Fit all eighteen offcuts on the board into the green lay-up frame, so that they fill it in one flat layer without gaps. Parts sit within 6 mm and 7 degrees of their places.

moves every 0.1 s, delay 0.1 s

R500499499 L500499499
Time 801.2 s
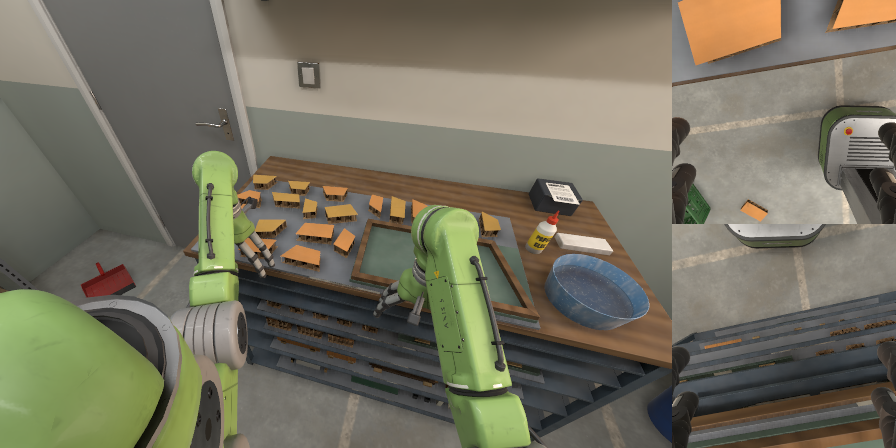C541 R540636325500600500411500545126t518426647i518574647m482574647r482426647e545601253 L439636368500600500589500455126t518574647i518426647m482426647r482574647e452599297 E526542

R500497499 L501497499
R501490498e500491501 L501490498e500491501
R501482498e500483500 L501481498e500483500
R501475498e500476501 L500474498e500476501
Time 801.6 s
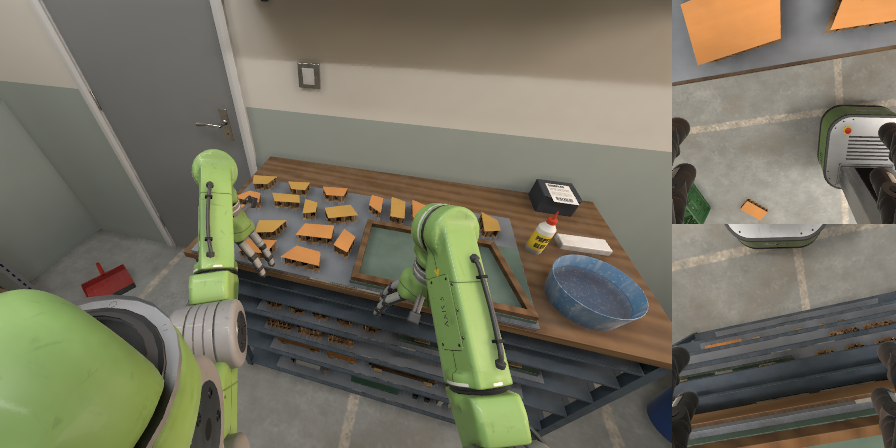C541 R540635325500600500411500545126t518426647i518574647m482574647r482426647e545600253 L439635368500600500589500455126t518574647i518426647m482426647r482574647e452598296 E526542

R500473498e500474501 L500472498e500475501
R500474499e500475501 L500473498e500476501
R500476499e500477501 L500476499e500477501
R501479499e500479501 L501479499e500478501
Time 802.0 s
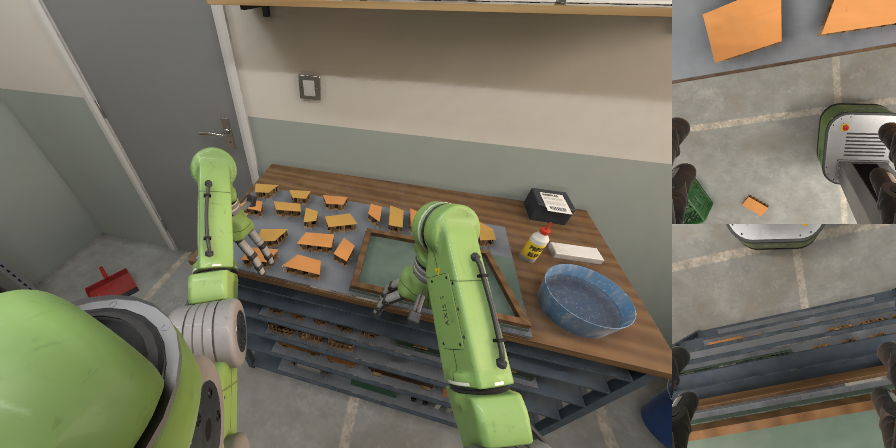C541 R539634325500600500411500545126t518426647i518574647m482574647r482426647e545599253 L439634368500600500589500455126t518574647i518426647m482426647r482574647e452598297 E526542

R501483498e500484500 L501483499e500482500
Re501491500 Le501491500
L500497498
R500499499
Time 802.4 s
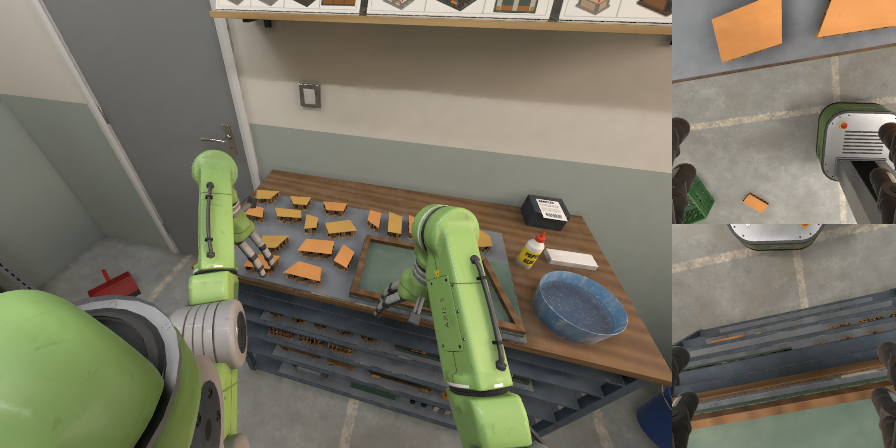C541 R540636325500600500411500545126t518426647i518574647m482574647r482426647e545600253 L439636368500600500589500455126t518574647i518426647m482426647r482574647e452598297 E526542

hold
hold
R503505497t500502500i500498500m500498500r500502500 L499503497t500498500i500502500m500502500r500498500
R508512494500501500500t500508500i500492500m500492500r500508500 L496508493500499500500t500492500i500508500m500508500r500492500
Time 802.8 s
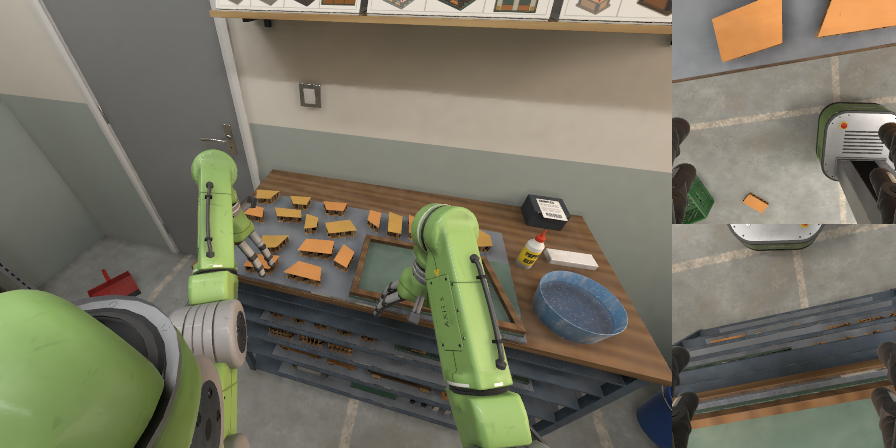C541 R540636325500600500411500545126t518427647i518573647m482573647r482427647e545601252 L439636368500600500589500455126t518573647i518427647m482427647r482573647e452598296 E526542

R518516487500503500500t500512500i500488500m500488500r500512500 L489516485500498500500t500488500i500512500m500512500r500488500
R529517481500505500500t500511500i500489500m500489500r500511500 L480523477501496500500t500489500i500511500m500511500r500489500
R542520473500508500500t500508500i500489500m500489500r500510500 L471535467500494500500t500492500i500511500m500511500r500489500
R551521468500509500500t500505500i500489500m500489500r500511500 L464540460500493500500t500494500i500511500m500511500r500489500
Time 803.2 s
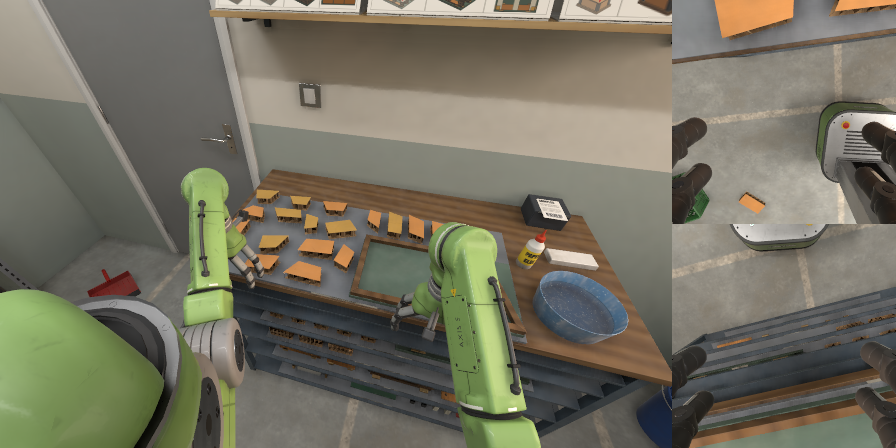C541 R548642319500600500413500549105t518439647i518561647m482561647r482439647e547605248 L433644362500600500591500459106t518561647i518439647m482439647r482561647e451604291 E526542

R556518465500510500500t500505500i500489500m500489500r500511500 L460529456500492500500t500495500i500511500m500511500r500489500
R557515465500510500500t500506500i500489500m500489500r500511500 L458510455500492501500t500495500i500511500m500511500r500489500
R558515464500511499500t500507500i500489500m500489500r500511500 L459500456500492501500t500493500i500511500m500511500r500489500
R558515464499511499500t500508500i500496500m500496500r500509500 L461499458499492501500t500492500i500504500m500504500r500496500
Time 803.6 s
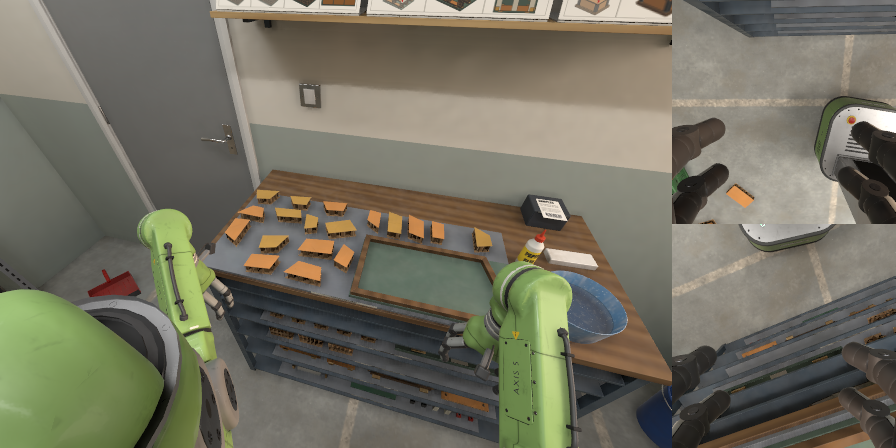C541 R574651304499600501422499563082t518448647i518546647m482546647r482454647e553614234 L414654342500600501596500471083t518553647i518454647m482454647r482546647e449613277 E526542

R558510464499510499500t500508500i500496500m500496500r500504500 L467499465499494501500t500491500i500505500m500505500r500496500
R557504464499510499500t500509500i500496500m500496500r500503500 L475499473499495500500t500491500i500504500m500504500r500496500
R556501463499511499500t500500499i500495499m500495499r500505499 L484499483t500501500i500505500m500505500r500495500
R555500460499511499500t500509499i500480497m500480497r500520497 L492499491t500491499i500519497m500519497r500480497
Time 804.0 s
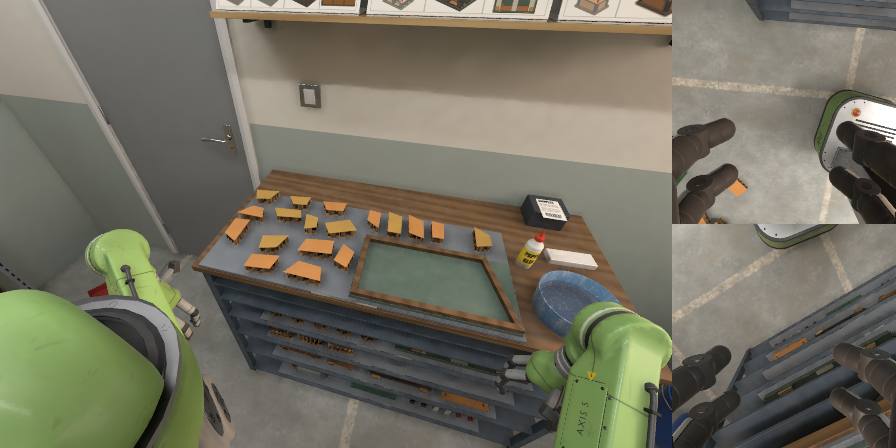C541 R595654290499600501431499573069t518457647i518541647m482541647r482459647e556616229 L403654331501600500598499478068t518543647i518459647m482459647r482542647e449613273 E526542

R552500456499510499500t500503500i500499500m500499500r500500499 L497499496t500497500i500501500m500501500r500499500
R549499452499510499500r500495500 L499499498500499501500t500489498i500510498m500510498r500490498
R545499448499510499500i500509501m500509501r500490501 Lt500501500i500491501m500491501r500509501
R541499445499511499500 L500499499
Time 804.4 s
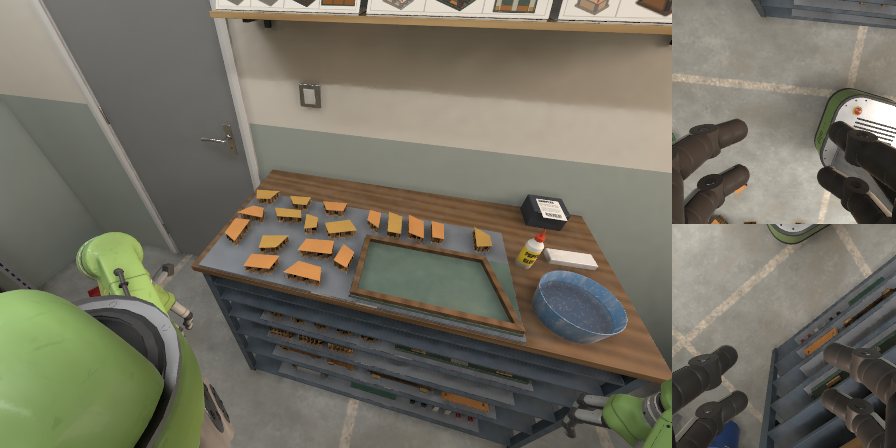C541 R618654269499600500444499583062t518460647i518538647m482538647r482462646e560615225 L402654330500600500598500479052t518536646i518468646m482468646r482532646e448613273 E526542

R536500442499511499500 Li500492501m500492501
R532499440499510499500
R526499437499510499500
R522499436499510499500e501498494 Le497515504
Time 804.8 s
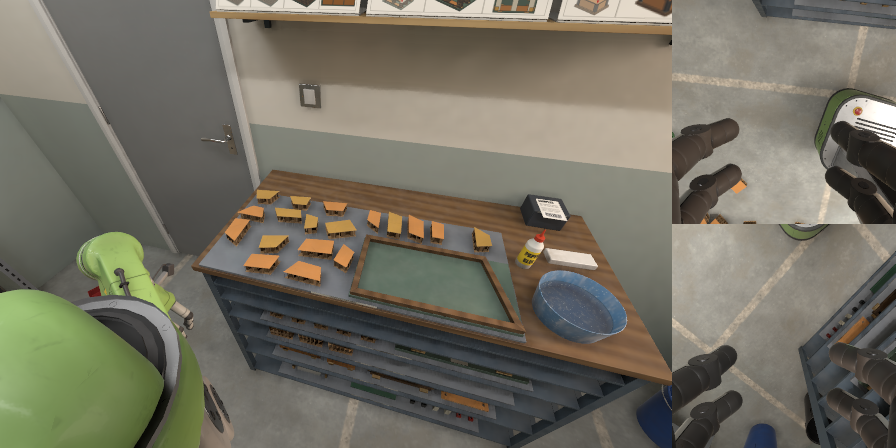C541 R631654245499600501458499591064t518460647i518540647m482540647r482460646e562614220 L402654330500600500598500479063t518540647i518460647m482460647r482540647e448613273 E526542

R517500435499510499500
R513499437499510499500
R510499446499509500500
R508499457499507500500
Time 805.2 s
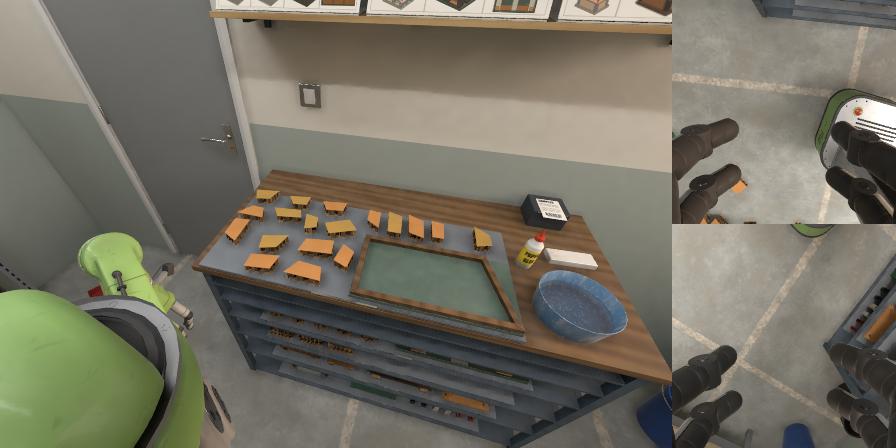C541 R636653220500600501471499596064t518460647i518540647m482540647r482460646e563613216 L402653330500600500598500479064t518540647i518460647m482460647r482540647e448617274 E526542

R505499473
R502500486499502500500
R501500495
hold
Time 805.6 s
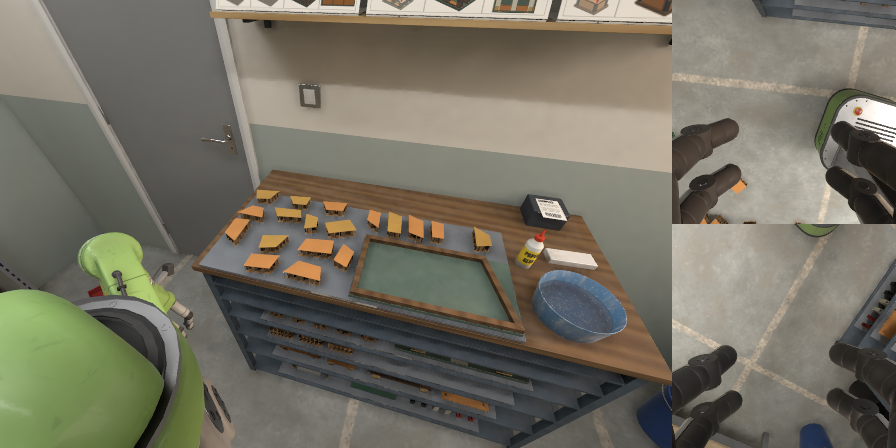C541 R638654212500600501475499597064t518460647i518540647m482540647r482460646e564613215 L402653330500600500598500479064t518540647i518460647m482460647r482540647e447617274 E526542

R500499499
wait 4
L499499499
hold
hold
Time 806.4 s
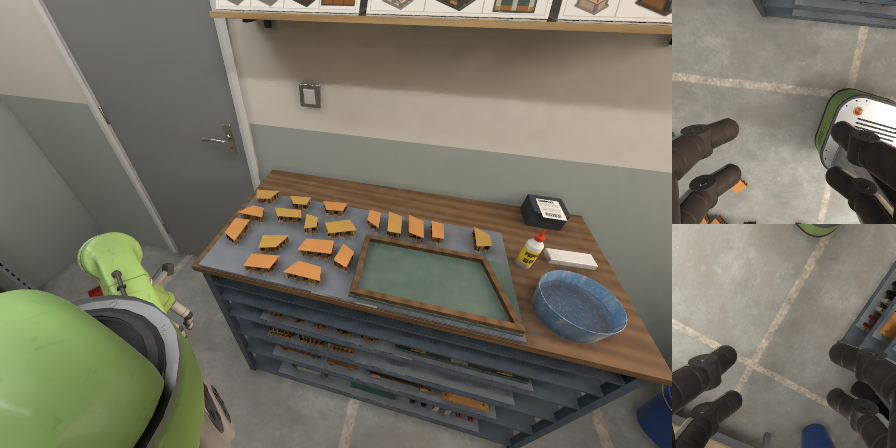C541 R638653212500600500475500597064t518460647i518540647m482540647r482460646e564613215 L401653330500600500598500479064t518540647i518460647m482460647r482540647e447616274 E526542

hold
B501502501
B506507502
B513515505
B520523508
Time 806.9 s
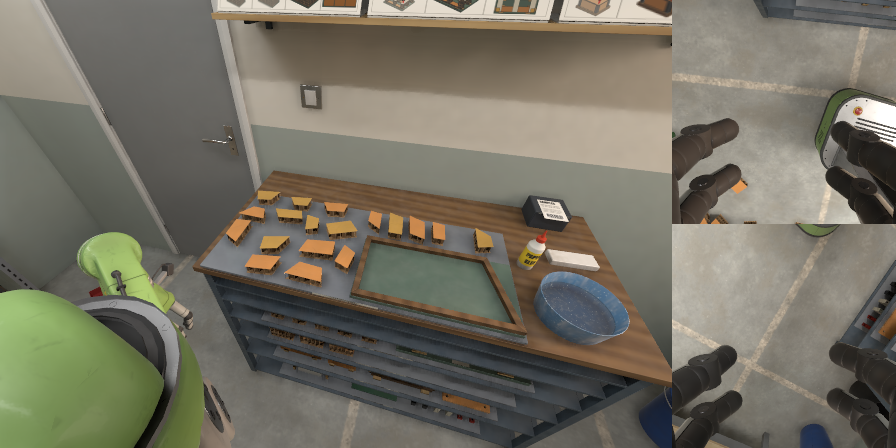C541 R637654213500600501475499597064t518460647i518540647m482540647r482460646e564613216 L401653331500600501598500479064t518540647i518460647m482460647r482540647e447617275 E526542

B525531510
L498503505 B531537512
B536543515
B540548517
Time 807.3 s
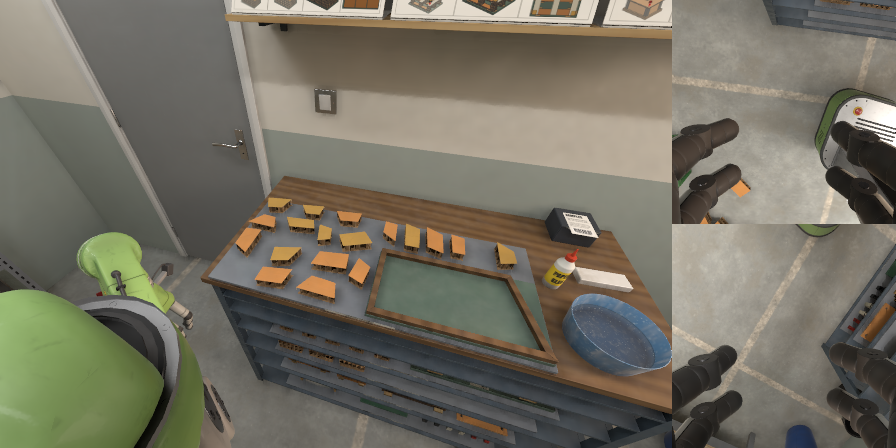C541 R637653212500600500475500597064t518460647i518540647m482540647r482460646e564613216 L401653330500600500598500479064t518540647i518460647m482460647r482540647e447617275 E526542

B542551517
B544553517
B545555518
B545555519
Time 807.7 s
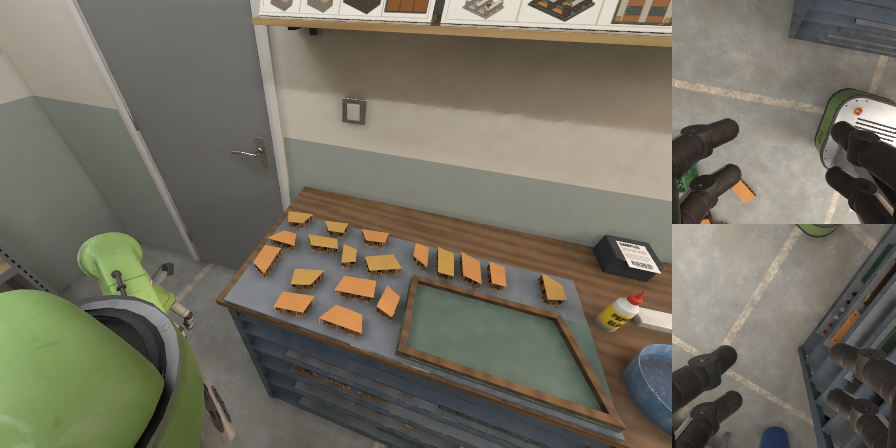C541 R638654212500600500475500597064t518460647i518540647m482540647r482460646e564613215 L401653330500600500598500479064t518540647i518460647m482460647r482540647e447616274 E526542

B543553518
B541550517
B538546515
B534540514
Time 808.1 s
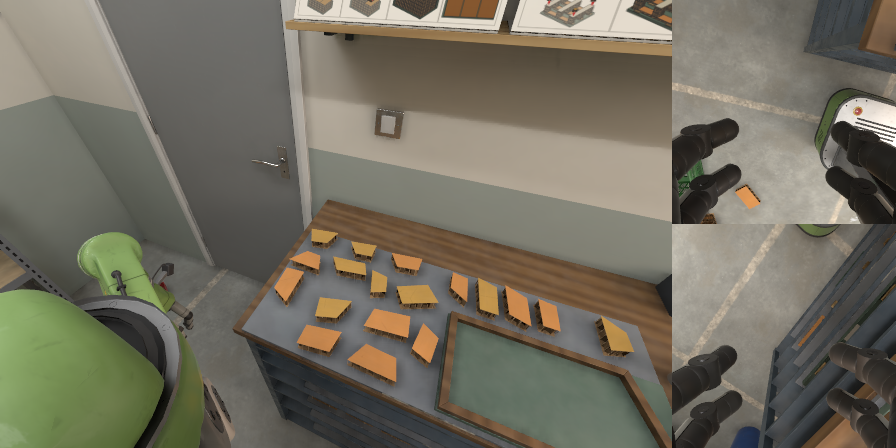C541 R638653212500600500475500597064t518460647i518540647m482540647r482460646e566613210 L402653329500600500598500479064t518540647i518460647m482460647r482540647e449616270 E526542

B529534512
B523528509
B517520506
B510512504
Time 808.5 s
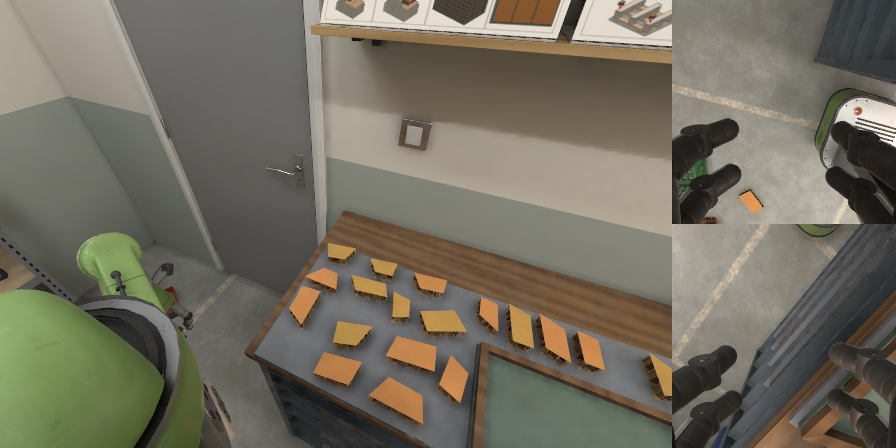C542 R638653211500600500475500597064t518460647i518540647m482540647r482460646e565613212 L402653329500600500598500479064t518540647i518460647m482460647r482540647e449616271 E526542

hold
hold
hold
hold
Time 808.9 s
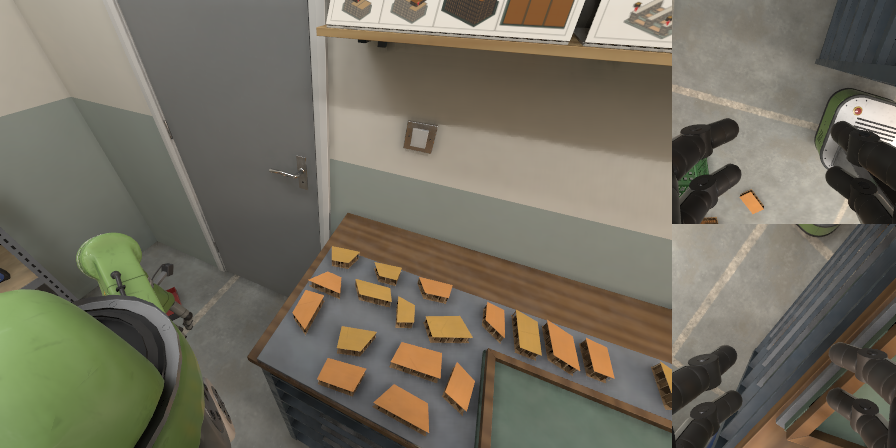C541 R638653212500600500475500597064t518460647i518540647m482540647r482460646e564613215 L401653330500600500598500479064t518540647i518460647m482460647r482540647e447616274 E526542

hold
hold
hold
hold
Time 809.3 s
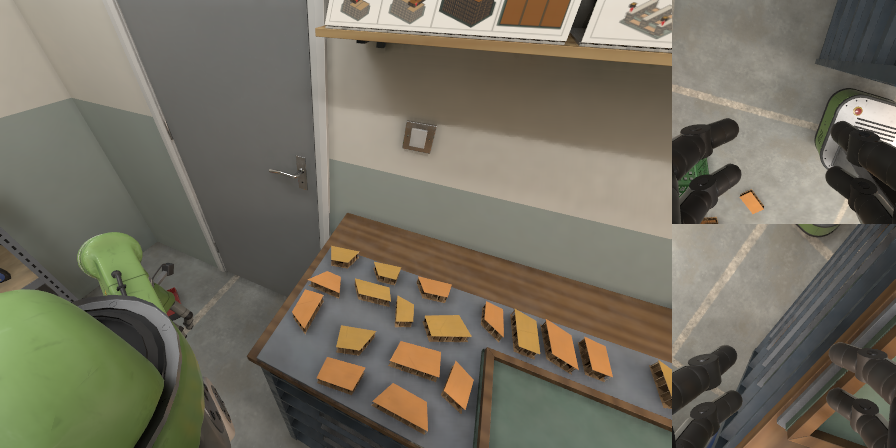C541 R638653212500600500475500597064t518460647i518540647m482540647r482460646e565613215 L402653330500600500598500479064t518540647i518460647m482460647r482540647e447616274 E526542

hold
hold
E487506
E461520
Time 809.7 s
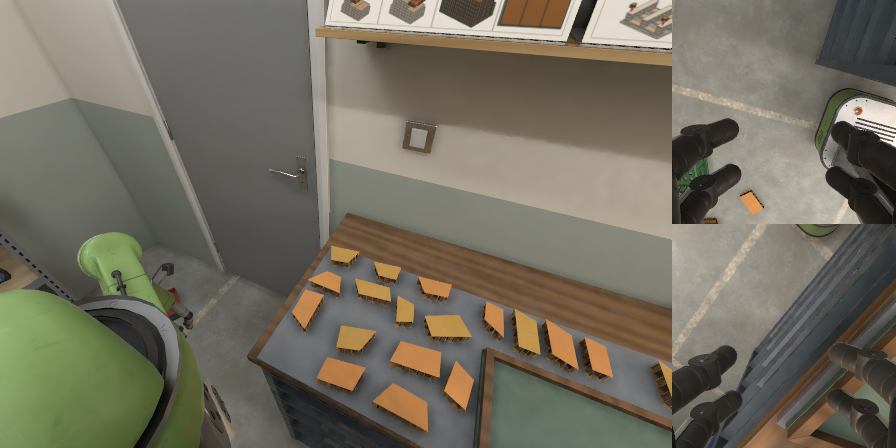C541 R638653213500600500474500597064t518460647i518540647m482540647r482460646e564613216 L401653329500600500598500480064t518540647i518460647m482460647r482540647e447616274 E526542

E429536
E406547
E402549
E422539
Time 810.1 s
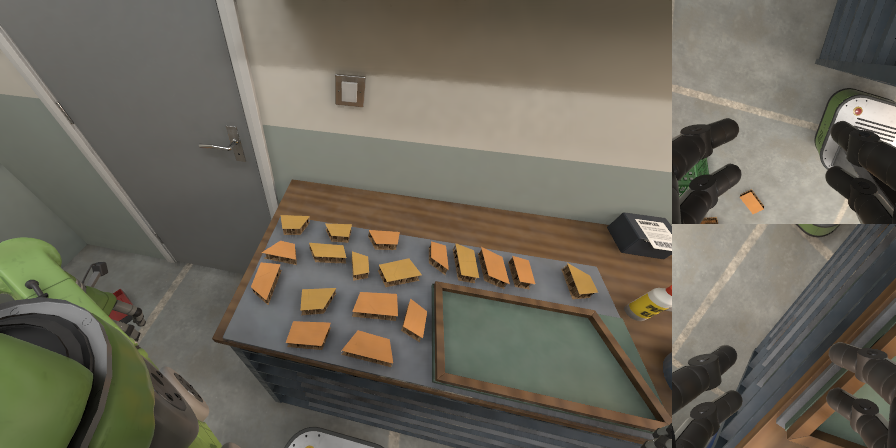C551 R635650261500600500444500583064t518460647i518540647m482540647r482460646e565609240 L373649294500600500599500513064t518540647i518460647m482460647r482540647e435613257 E507551

hold
hold
hold
hold
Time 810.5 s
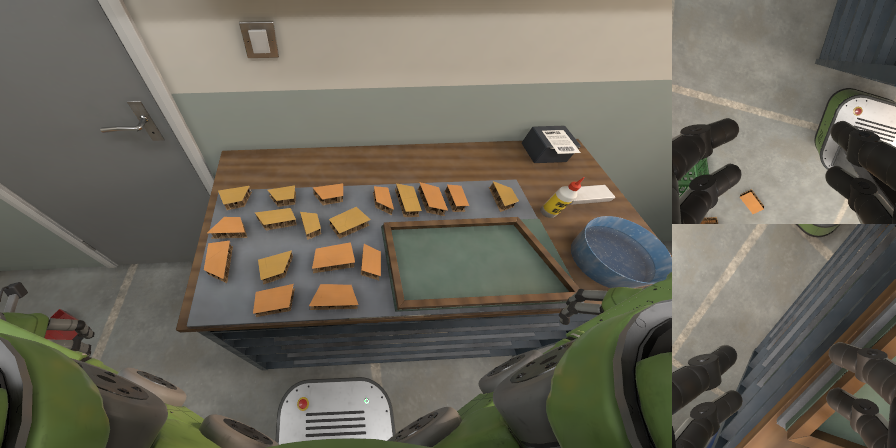C556 R628648284500600500432500573064t518460647i518540647m482540647r482460646e562608252 L364648275500600500596500528064t518540647i518460647m482460647r482540647e431611248 E497556

hold
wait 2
L501500502500501500500t500503500i500497500m500497500r500503500
L503500506500503500500
L508500516500507500500
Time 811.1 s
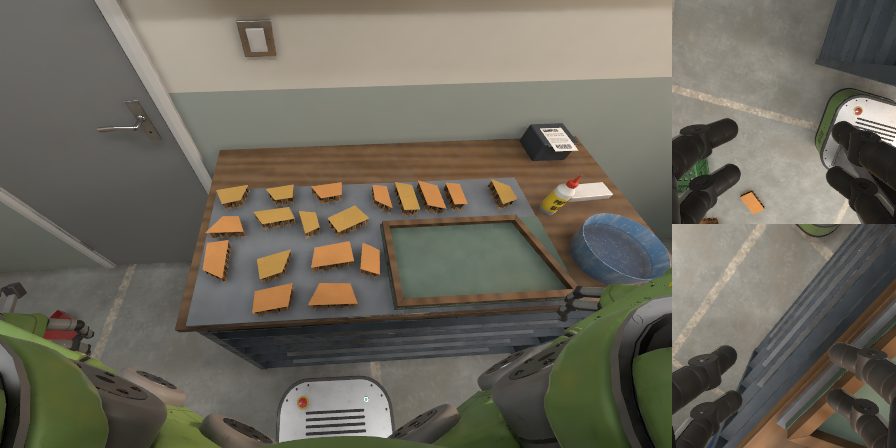C556 R628648284500600500431500573064t518460647i518540647m482540647r482460646e562608252 L364648275500600500596500528066t518541647i518459647m482459647r482541647e431611248 E497556

L514499527500511500500
L520499540500517500500
L524500550500521500500
L526500556501523500500e498501517
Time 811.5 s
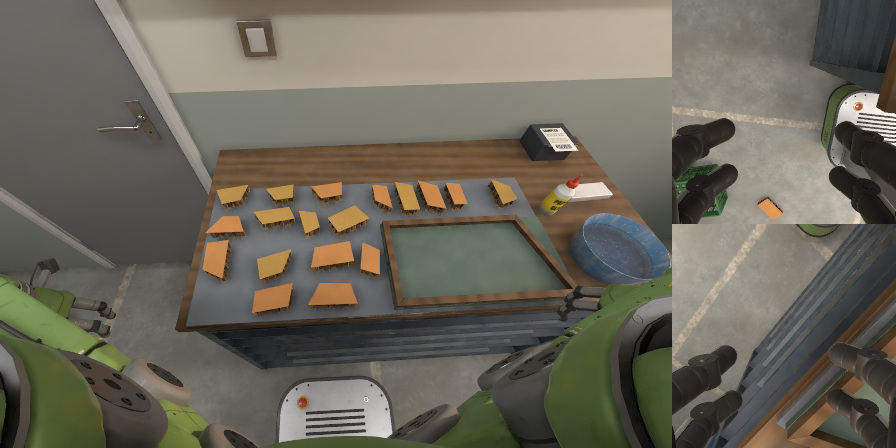C556 R628648284500600500431500573064t518460647i518540647m482540647r482460646e562608252 L372648292499600499600501504069t518543647i518458647m482458647r482542647e432611251 E497556

L527499558501523499500e496501520
L528499558501524499500e495500524
L528499559501524500500e496496526
L528500559501524500500e497493528
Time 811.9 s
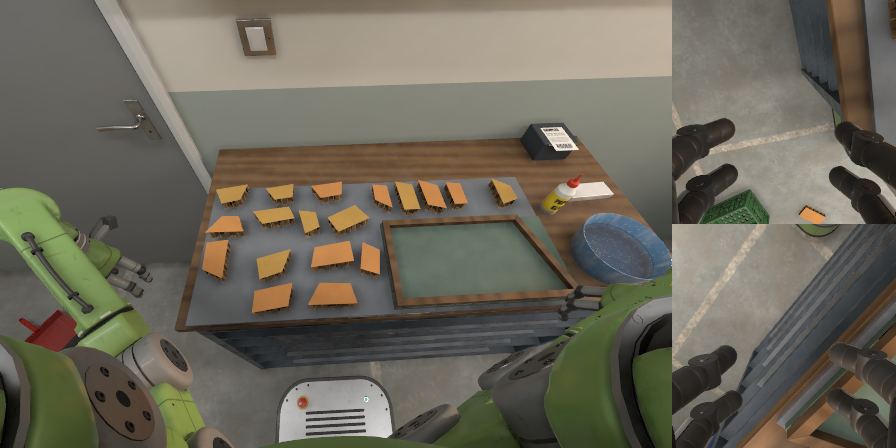C556 R628647284500600500431500573064t518460647i518540647m482540647r482460646e562607252 L384647316500600499596500470069t518543647i518458647m482458647r482542647e431610261 E497556

L528499558501524500500e497490532
L528499558501524499500e498490533
L528499558502524499500
L527499558502524500500
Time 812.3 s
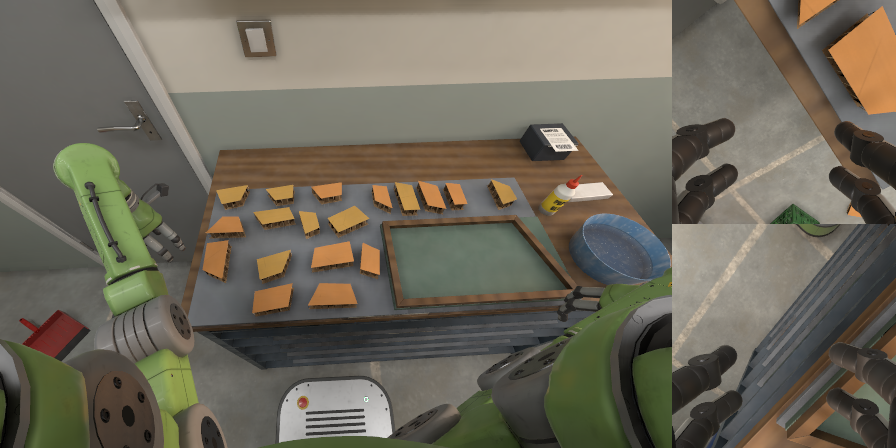C556 R628648284500600500431500573064t518460647i518540647m482540647r482460646e562608252 L396648340500600499580499440069t518543647i518458647m482458647r482543647e430606275 E497556

L527498558502525500500
L527498559501525500500
L527498558501524500500
L527498557502523500500
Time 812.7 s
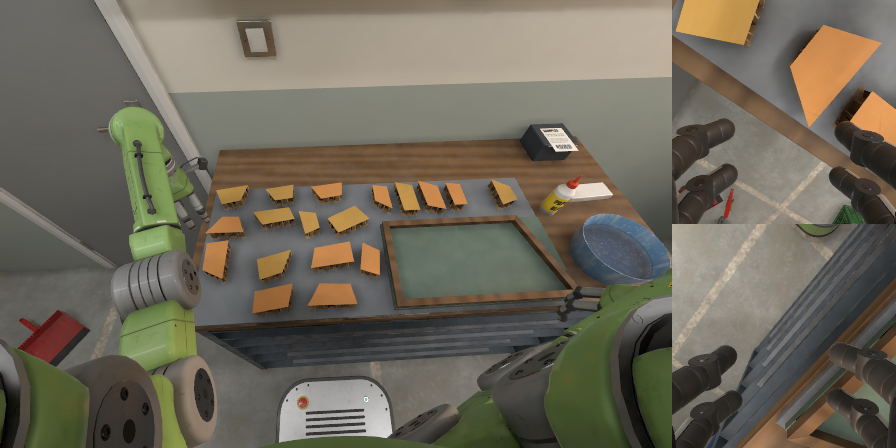C556 R628648284500600500431500573064t518460647i518540647m482540647r482460646e562608252 L406648362500600498557499418069t518543647i518458647m482458647r482543647e430603289 E497556

L526499554502522500500
Re500499500 L521501546502519500500e506487537
L516504535502515500500
L510513522502510500500
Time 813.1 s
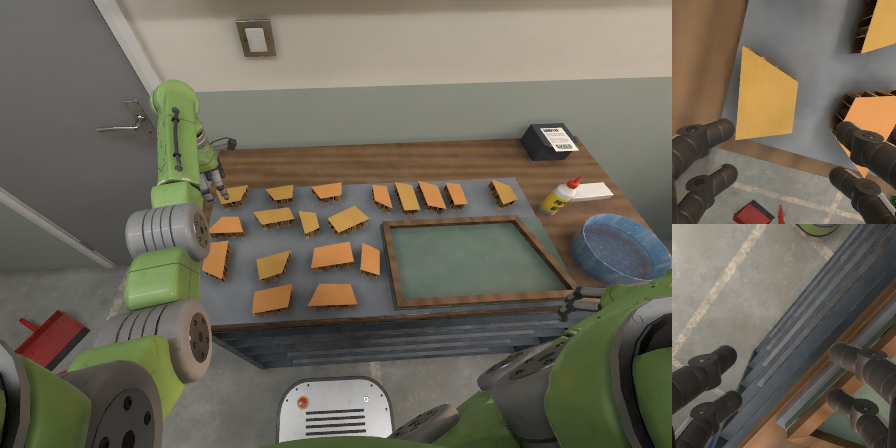C556 R628648284500600500431500573064t518460647i518540647m482540647r482460646e562608251 L417649383500600498531498405069t518543647i518458647m482458647r482543647e432595307 E497556

L504520510502505500500
L500519503
L498512500
L498506499
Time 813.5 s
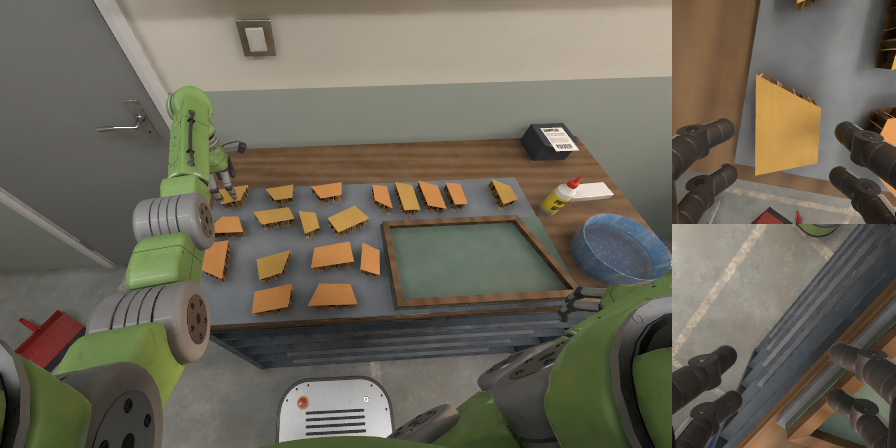C556 R628648284500600500431500573064t518460647i518540647m482540647r482460646e562607251 L419656387500600499524499403069t518543647i518458647m482458647r482543647e434595312 E497556

L499502499501500500500
hold
L500499498
hold
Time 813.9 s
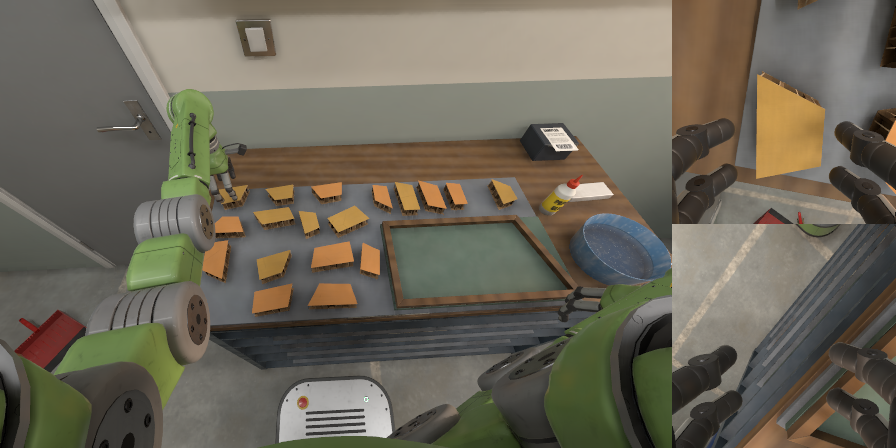C556 R628648284500600500431500573064t518460647i518540647m482540647r482460646e562607251 L419657387500600500524500403069t518543647i518458647m482458647r482543647e434596311 E497556

hold
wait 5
L500503497
L500508496
L500513496
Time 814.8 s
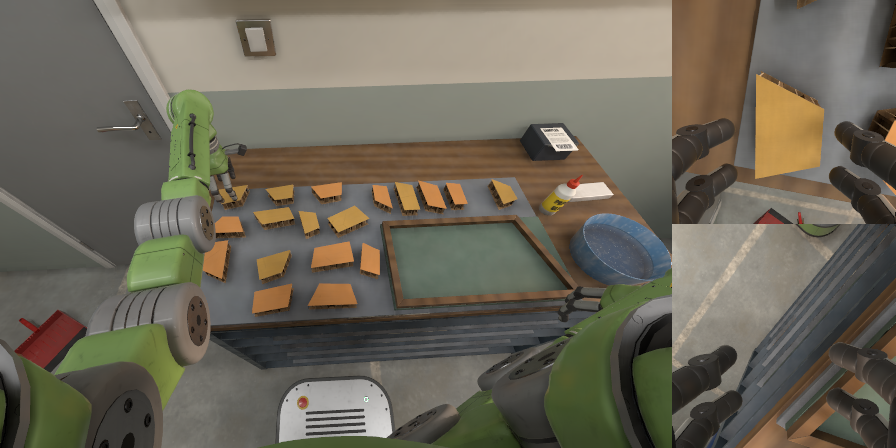C556 R628648284500600500431500573064t518460647i518540647m482540647r482460646e562607251 L419658387500600500524500403069t518543647i518458647m482458647r482543647e434597311 E497556

L500515497t500497500i500503500m500503500r500497500
L500512498i500504500m500504500r500496500
L500507499t500493499i500510499m500510499r500490499
L500503499t500499500i500501500m500501500r500499500
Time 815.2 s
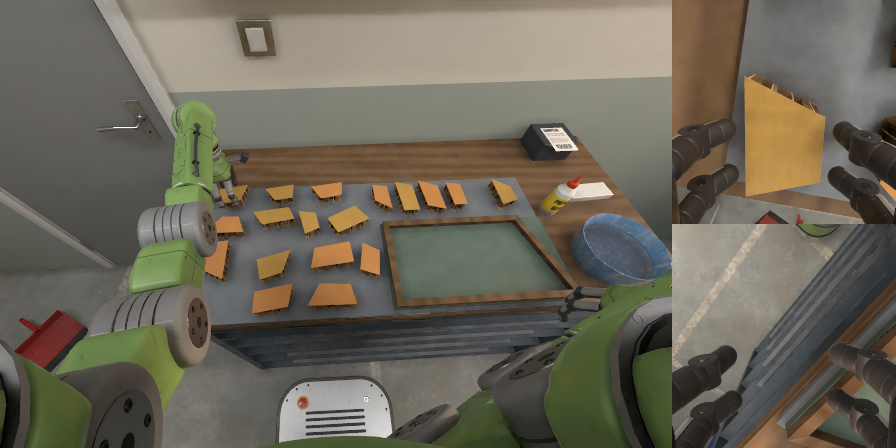C556 R628648284500600500431500573064t518460647i518540647m482540647r482460646e562607251 L419663386500600500524500403064t518540647i518460647m482460647r482540647e434599311 E497556

Lt500499500i500499500m500499500r500501500
hold
Lt500497500i500503500m500503500r500497500
Lt500495500i500505500m500505500r500495500
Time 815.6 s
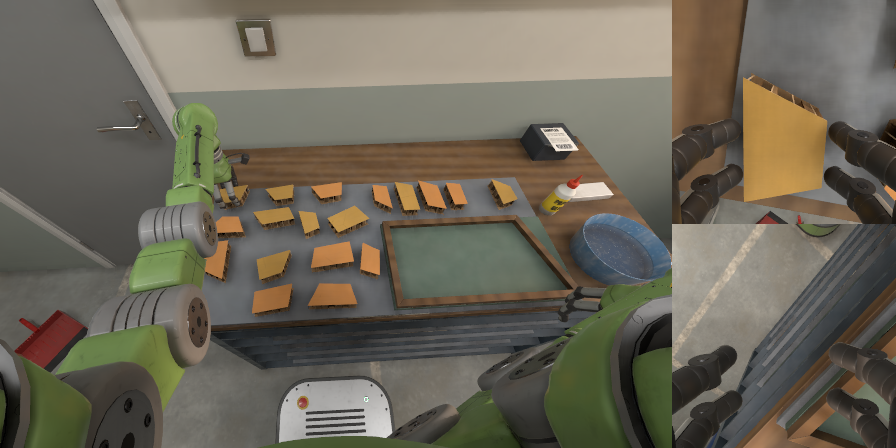C556 R628648284500600500431500573064t518460647i518540647m482540647r482460646e562607251 L419664386500600500524500403061t518538646i518462646m482462646r482539647e434599311 E497556

hold
Lt500495500i500505500m500501500r500499500
Lt500498500i500504500m500504500r500496500
Lt500495499i500509499m500510499r500491499
Lt500491498i500514497m500515497r500485497
Li500514497m500515497
Lt500491498
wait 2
L500494498
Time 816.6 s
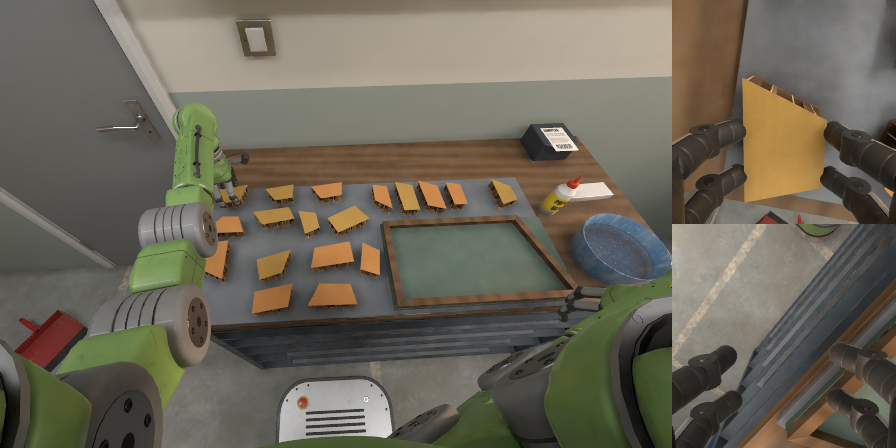C556 R628648284500600500431500573064t518460647i518540647m482540647r482460646e562607251 L419664386500600500524500403052t518534646i518466646m482465646r482535646e434599310 E497556

L500487498
L500476499
L500467499
L500471499
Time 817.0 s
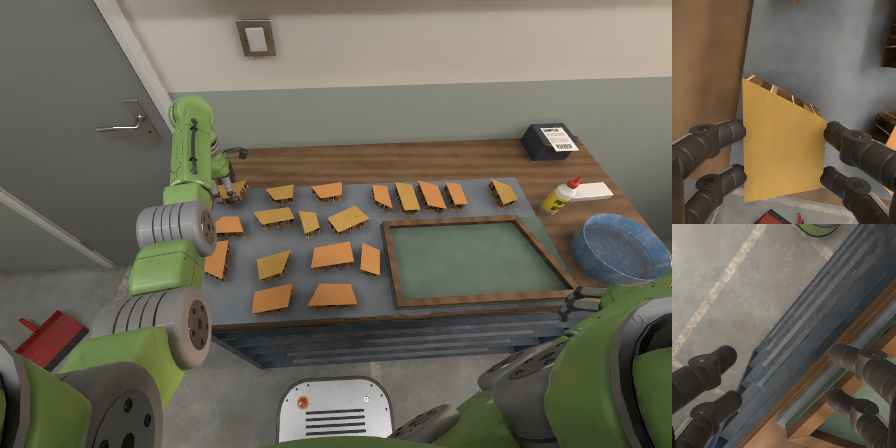C556 R628648284500600500431500573064t518460647i518540647m482540647r482460646e562607251 L419655386500600501524501403052t518534646i518466646m482465646r482535646e434596310 E497556

L500482498
L500492498
hold
hold
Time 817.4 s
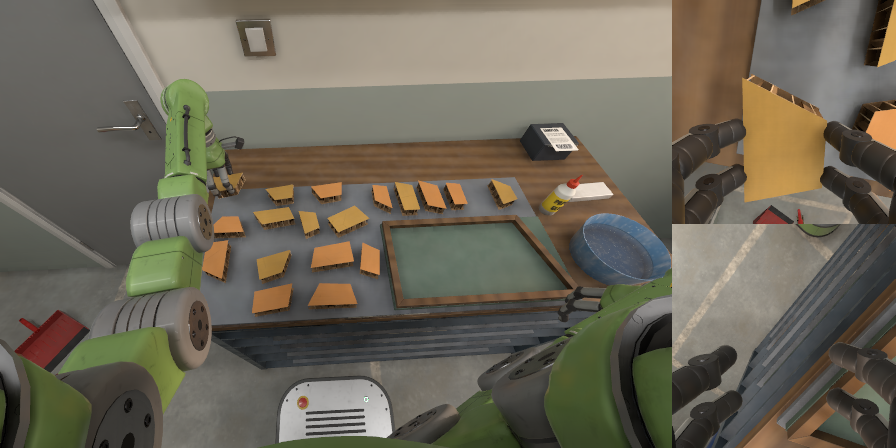C556 R628648284500600500431500573064t518460647i518540647m482540647r482460646e562607251 L419650386500600500524500403052t518534646i518466646m482465646r482535646e434594311 E497556

hold
B500495500
B500487500
L501498499 B500478501
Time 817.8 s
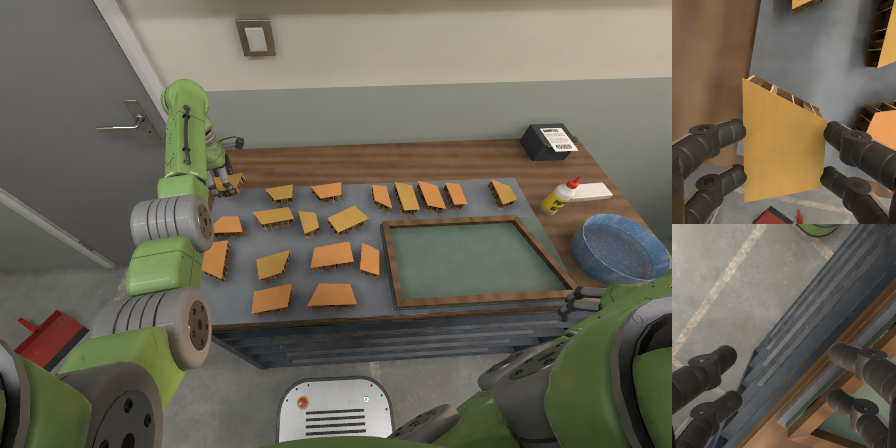C556 R628647284500600500431500573064t518460647i518540647m482540647r482460646e564607251 L420651386500600500524500403052t518534646i518466646m482465646r482535646e436594311 E497556

B500469501
B500461500
B500453500
B500447501
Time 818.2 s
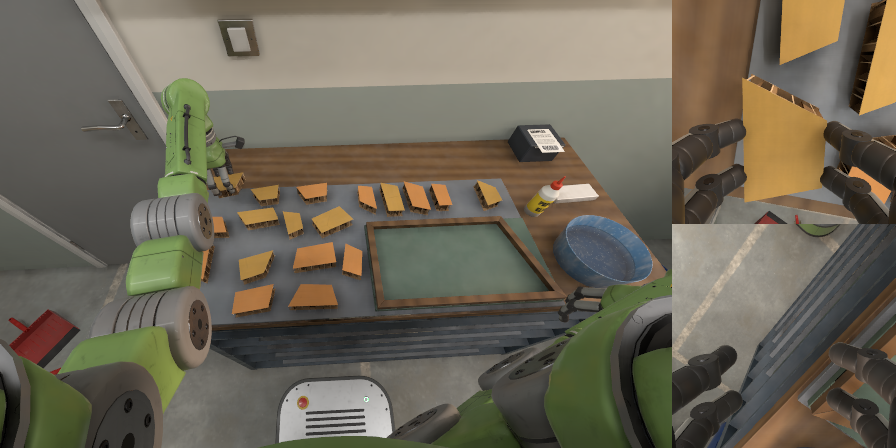C556 R628648284500600500431500573064t518460647i518540647m482540647r482460646e561607251 L419650387500600500524500403052t518534646i518466646m482465646r482535646e432594311 E497556

B499442502
B499439501
B500437501
B500436501
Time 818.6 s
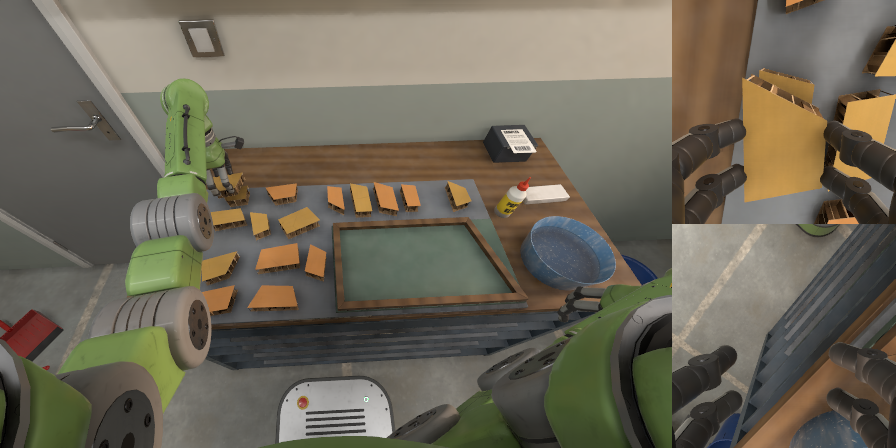C556 R628648284500600500431500573064t518460647i518540647m482540647r482460646e562607251 L419650387500600500524500403052t518534646i518466646m482465646r482535646e434594311 E497556

B500437501
B500438501
B500442501
B499447501
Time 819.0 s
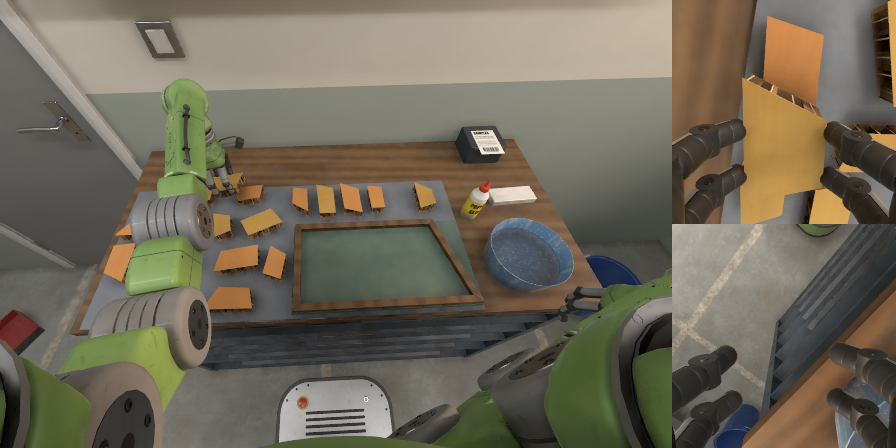C556 R627648284499600500431500573064t518460647i518540647m482540647r482460646e558607251 L419650386500600500524500403052t518534646i518466646m482465646r482535646e430594311 E497556

B499453501
B500459501
B500467500
B500476500
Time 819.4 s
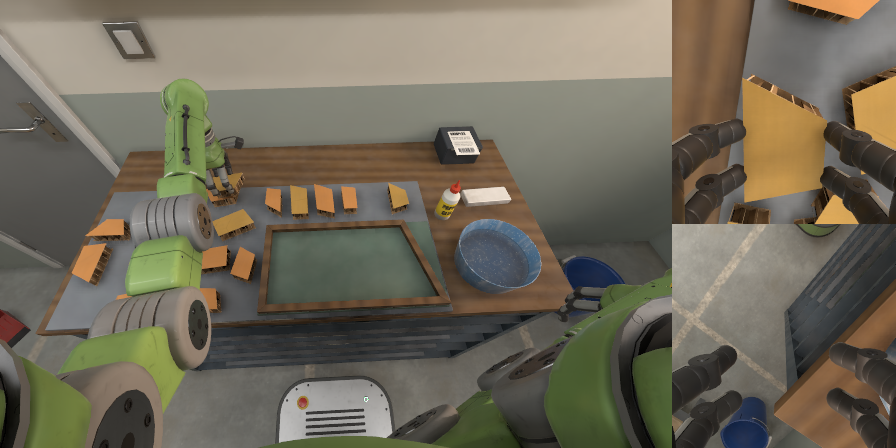C556 R627648284499600500431500573064t518460647i518540647m482540647r482460646e560607251 L418650387500600500524500403052t518534646i518466646m482465646r482535646e432594311 E497556

B500485500
hold
hold
hold
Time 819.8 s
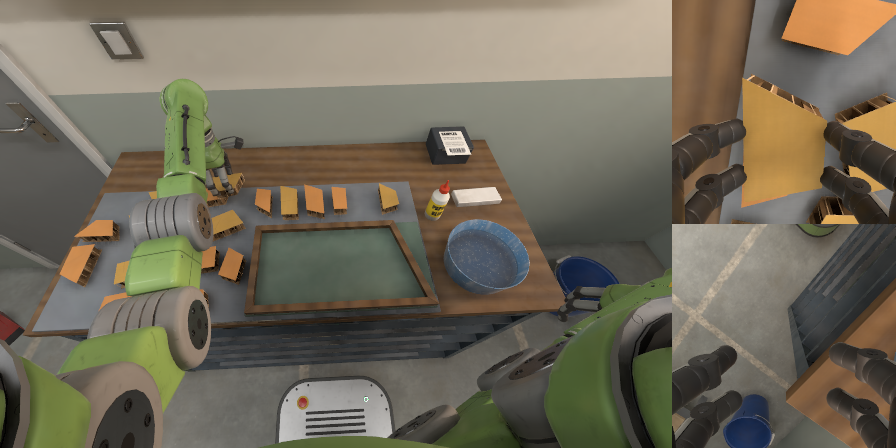C556 R627648284499600500431500573064t518460647i518540647m482540647r482460646e560607251 L418650386500600500524500403052t518534646i518466646m482465646r482535646e432594311 E497556

hold
hold
hold
hold
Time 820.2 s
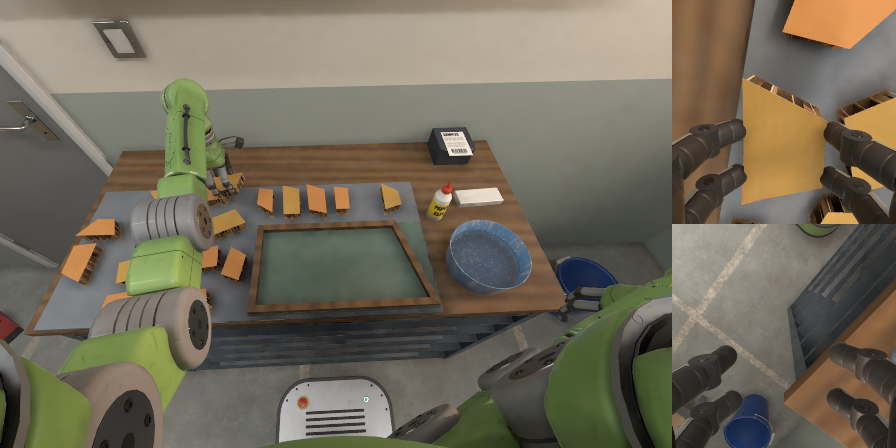C556 R628648284500600500431500573064t518460647i518540647m482540647r482460646e562607251 L419650386500600500524500403052t518534646i518466646m482465646r482535646e434594311 E497556

hold
hold
hold
L502499497500502500500
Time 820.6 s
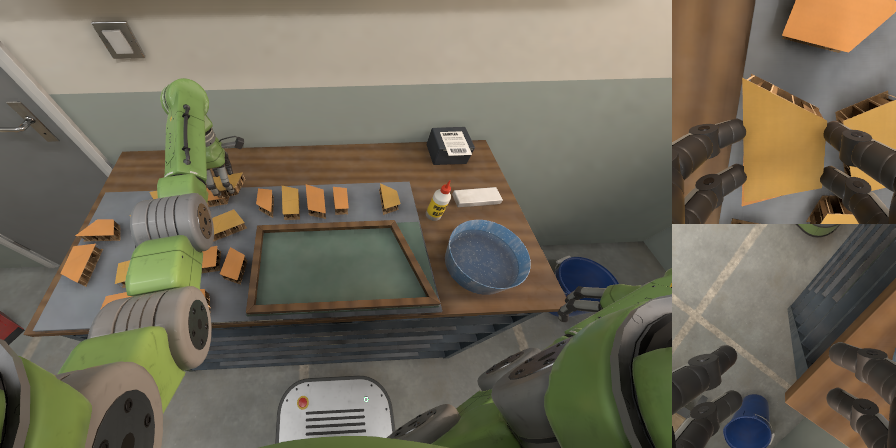C556 R628648284500600500431500573064t518460647i518540647m482540647r482460646e562607251 L419650386500600500524500403052t518534646i518466646m482465646r482535646e434594311 E497556

L507499495500505500500
L518499489500513500500
L529500482500522500500
L541500474500532500500
